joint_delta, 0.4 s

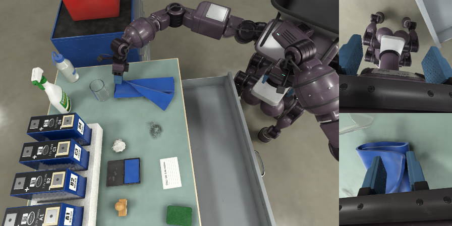R joints 96 99 -50 67 -75 63 -137, 835 -621 891, 46 10 -88, -66 -63 -41, 34. L joints 139 50 -44 124 119 -115 113, 528 42 1069, 0 0 -100, 0 -100 0, 94. Torso joints 30. Camera 1166 64 1763, -35 -35 -87, -64 76 -5

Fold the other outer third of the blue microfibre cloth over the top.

R570492500550407639706500
